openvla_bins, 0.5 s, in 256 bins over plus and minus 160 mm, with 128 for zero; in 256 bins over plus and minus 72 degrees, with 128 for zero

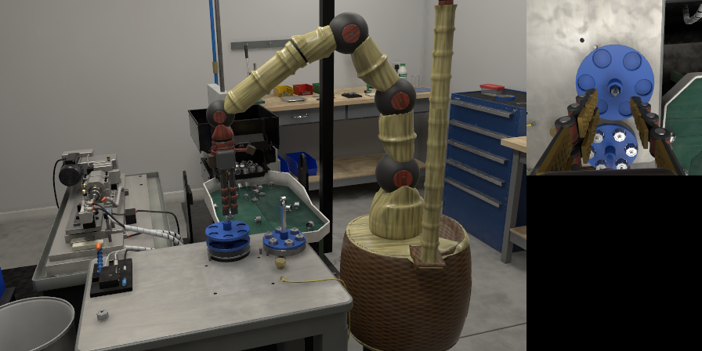R -106 89 1470, 6 95 31, -24 -29 93, 42. Base. Camera 690, -4 -95 -31

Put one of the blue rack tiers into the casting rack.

125 141 132 128 128 128 81 128 128 128
